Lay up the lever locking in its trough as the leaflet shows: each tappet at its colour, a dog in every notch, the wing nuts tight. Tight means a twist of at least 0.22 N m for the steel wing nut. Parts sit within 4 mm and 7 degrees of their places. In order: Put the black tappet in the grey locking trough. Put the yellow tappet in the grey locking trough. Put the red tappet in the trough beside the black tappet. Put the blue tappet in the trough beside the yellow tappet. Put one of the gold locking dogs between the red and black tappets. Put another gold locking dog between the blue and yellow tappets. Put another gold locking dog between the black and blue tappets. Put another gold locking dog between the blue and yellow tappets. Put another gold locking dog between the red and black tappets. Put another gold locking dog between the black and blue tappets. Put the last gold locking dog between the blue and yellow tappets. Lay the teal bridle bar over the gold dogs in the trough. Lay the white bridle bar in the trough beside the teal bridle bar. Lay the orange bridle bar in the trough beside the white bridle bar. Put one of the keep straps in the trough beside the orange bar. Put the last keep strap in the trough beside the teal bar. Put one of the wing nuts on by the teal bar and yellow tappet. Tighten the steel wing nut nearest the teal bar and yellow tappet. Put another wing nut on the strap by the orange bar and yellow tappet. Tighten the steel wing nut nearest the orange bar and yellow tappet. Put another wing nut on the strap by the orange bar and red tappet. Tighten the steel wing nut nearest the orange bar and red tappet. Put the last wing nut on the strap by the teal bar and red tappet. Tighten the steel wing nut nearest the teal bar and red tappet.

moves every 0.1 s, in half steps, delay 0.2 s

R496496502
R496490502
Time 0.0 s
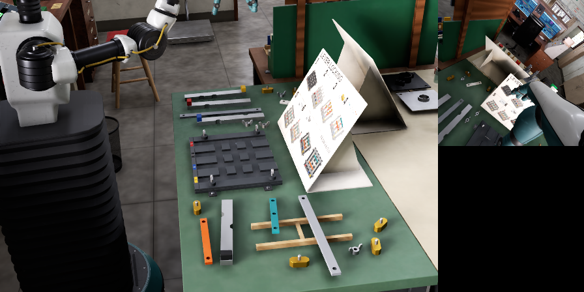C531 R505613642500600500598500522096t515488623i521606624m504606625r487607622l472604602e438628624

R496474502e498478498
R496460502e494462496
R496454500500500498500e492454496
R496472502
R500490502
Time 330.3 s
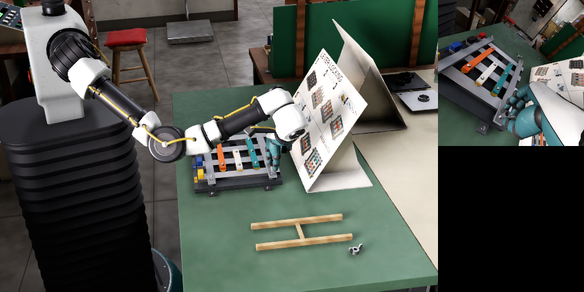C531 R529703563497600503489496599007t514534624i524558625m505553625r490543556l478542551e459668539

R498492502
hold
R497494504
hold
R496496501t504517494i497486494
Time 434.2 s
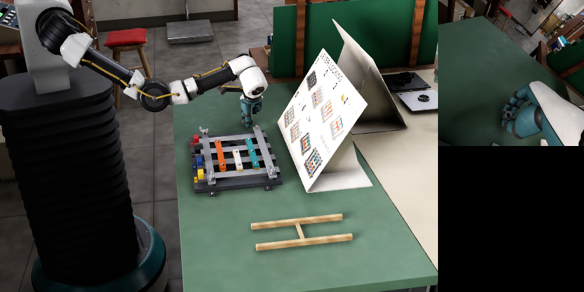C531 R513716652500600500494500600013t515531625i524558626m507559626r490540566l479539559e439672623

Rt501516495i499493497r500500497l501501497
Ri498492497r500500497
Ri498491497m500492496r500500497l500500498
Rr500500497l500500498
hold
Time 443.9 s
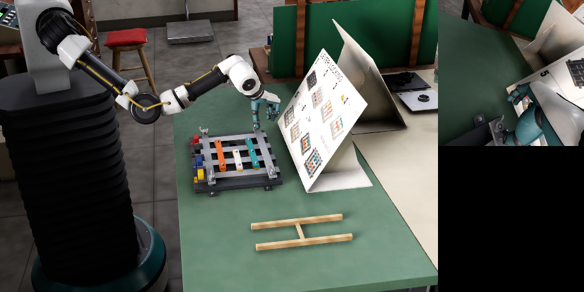C531 R526706634500600500570500571059t508511624i524584626m506584625r490540566l479539559e433677610

Rt506498500
Rt506500500
Rt506501500
R495496503500502500500t506502500
R490496508500506500500
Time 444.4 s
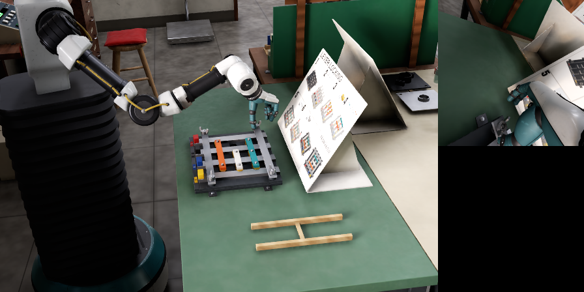C531 R525706634500600500570500571064t513505624i524584626m506584625r490540566l479539559e433677610

R489496516500508500500t504503501
R492496521500508500500
R497496524500508500500t504503501
R503496523500510500500t504504500
R510496522500510500500
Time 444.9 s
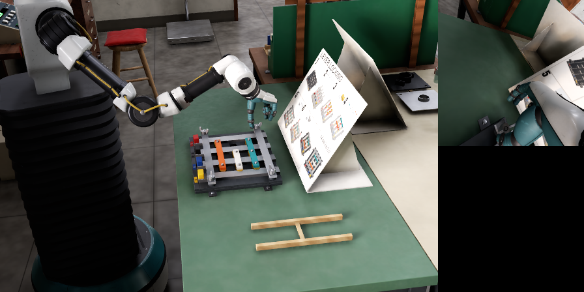C531 R524706636500600500573500568063t515506624i524584626m506584625r490540566l479539559e431679611

R515496517500510500500t503505500
R520494512498508500500t502506500
R522494504498510498500t500507500
R523494499500510498500
R520496490500510498500t498507500
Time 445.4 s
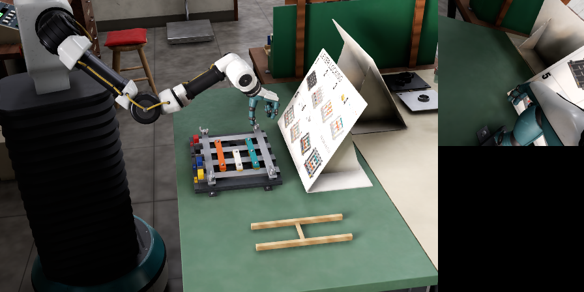C531 R526706640499600500578501563063t518506624i524584626m506584625r490540566l479539559e433678616

R518494483500508500500t497507500
R513494478498508500500t496506500
R507494475500508500500t495504500
R501496474500508498500t494501500
R493498474500508498500t493499500
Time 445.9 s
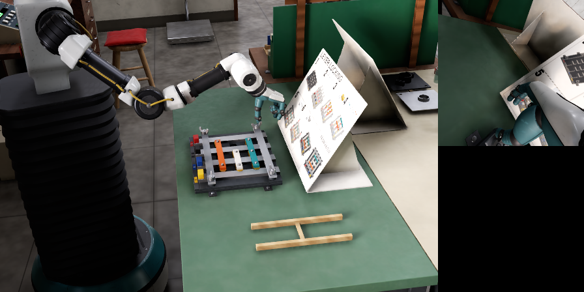C531 R531706638499600500582501557057t520513625i524584626m506584625r490540566l479539559e436676618

R486498477498508500500t493497500
R479498481498508500500t493495500
R476498487498508500500t494492500
R473500492500508502500t496491500
R473500501500508502500t499490499
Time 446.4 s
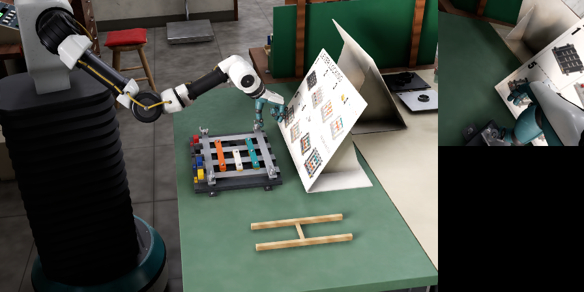C531 R530706632500600500587500550053t513517624i524584626m506584625r490540566l479539559e432678613

R476500509500508500500t501490499
R482498517500508500500t503492499
R488496520500508500500t505494500
R496496522500510500500t506496500
R500496520500510500500t507498501
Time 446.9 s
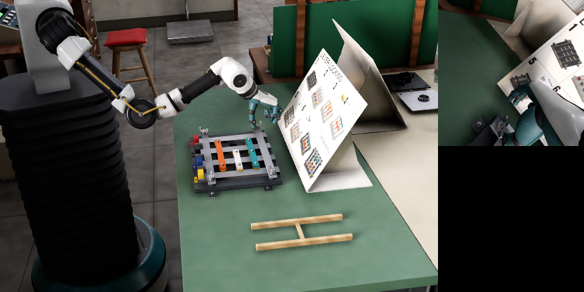C531 R526706633500600500590500544062t509508623i524584626m506584625r490540566l479539559e429681612

R508496522500508500500t507501501
R513496517500508500500t507503501
R518496514500508500500t507505501
R519496506500510500500t506507501
R523494499500510498500t504509501
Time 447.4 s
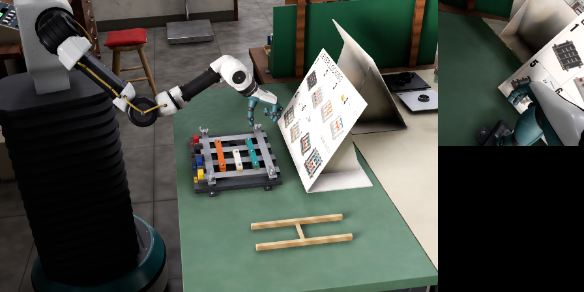C531 R527706637499600500592501538067t513502624i524584626m506584625r490540566l479539559e430681618

R522494492500510498500t502510500
R519494486500508498500t500510500
R515494478500508500500t498509500
R509494475498508500500t496508500
R501494474498510500500t495506500
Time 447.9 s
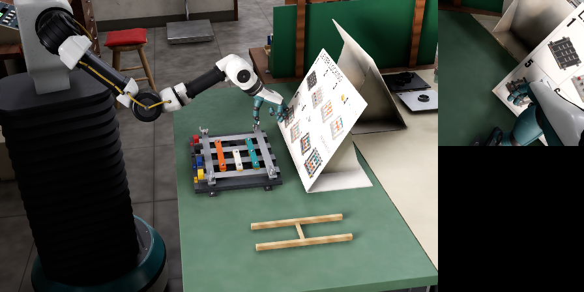C531 R532706636499600501595500530061t521508624i524584626m506584625r490540566l479539559e433678620

R493494472498510498500t493504500
R487496473500508498500t492501500
R482498478500508500500t492499499
R478498485500508500500t492496499
R473500490498508502500t493494499
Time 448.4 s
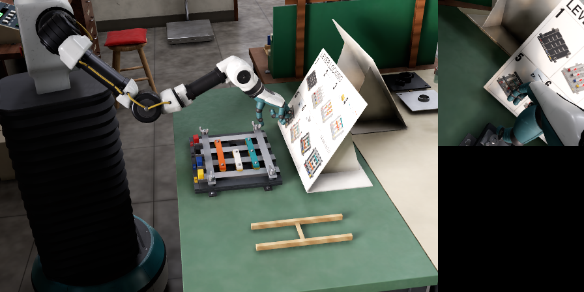C531 R532706631500600501597500523053t519516625i524584626m506584625r490540566l479539559e432679617

R472498496498508500500t495491500
R474500505500508500500t496490500
R479500512500508500500t500489500
R484498517500508502500t502490500
R492496521500508500500t504492500
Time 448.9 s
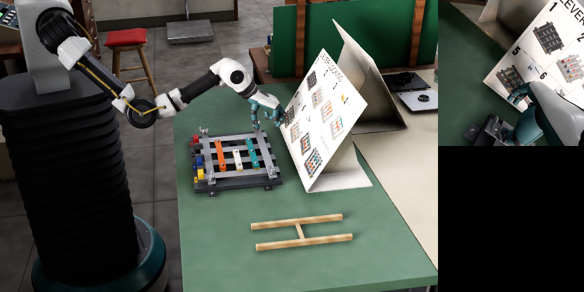C531 R528706629500600500599500516055t510514624i524584626m506584625r490540566l479539559e428683615

R500496522500508500500t505494501
R502496519500508500500t506497501
R501496515t507499501
Rt508502501
Rt508503501
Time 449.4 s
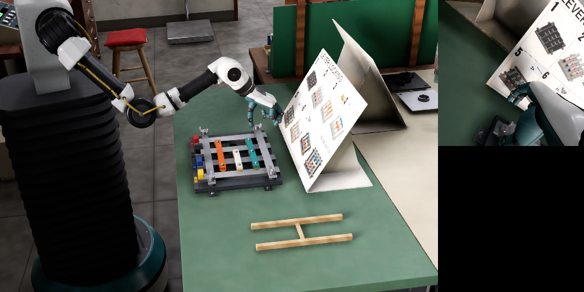C531 R527706633499600500599500510066t510504624i524584626m506584625r490540566l479539559e428684620

Rt507505501
Rt506506500
Rt506506500
R495496503t502499500i500490500m500489500
R488496500t501498500i500489500m500488500
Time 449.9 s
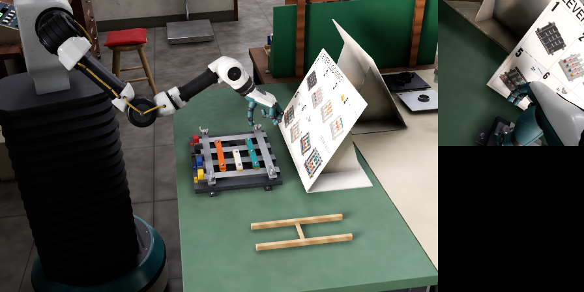C531 R527706633499600500600501509065t514505625i524584626m506584625r490540566l479539559e428683621

R478494498t500498500i500489500m500488500
R469494492i500486500m500488500
R467494491500504500500i500487500m500488500
R473496492500510500500t500507500i499497499m500499499
R482496496500520500500t500504500i499495499m500497500
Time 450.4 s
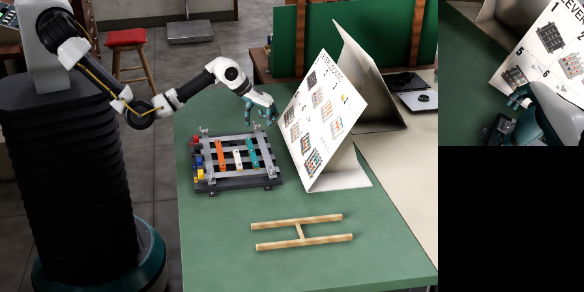C531 R523706633500600500600500509052t515504624i524571626m506571626r490540566l479539559e425685619

R492496500500532500500t500513500m500497500
R498496502500542500500t500513500i500496500m500496500
R500496502498544500500t500514500m501500500
R498496500498544500500t500514500m500500499
R498496500498544500500t500513500
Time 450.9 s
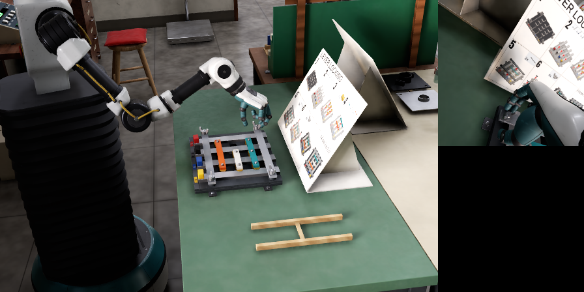C531 R520706632500600501599500489033t515515625i523561625m506564626r490540566l479539559e423688621

R498496500500544500500t500503499i500498499m499496498
R498496498500544500500t501507497i499495498m499491497r500500498l500500498
R498496498500544500500t502514495i499492497m499488496r500500497
R498496498498546500500t502515496i499492498m499488496l501500497
R498496500498546502500t502514496i499494498m499488495r500500497
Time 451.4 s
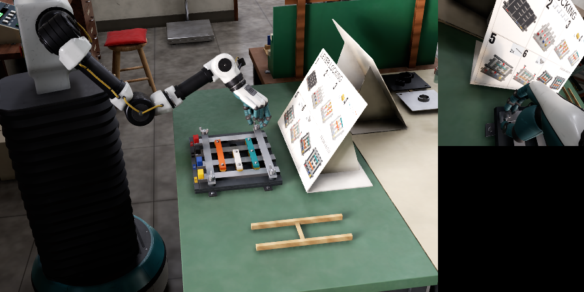C531 R520706632500600501589500454021t515527624i523559624m507566626r490540565l479539559e424686630

R498494500500544500500i499496499m499487495r500500497l501501497
R498496500500544500500t504512497i500497500m499486495
R496496497500546500500m499485495r500500497l500500498
R496496499500542502500t506513497l500500498
R496496499500530502500t506512497m499487495r500501497l500500498
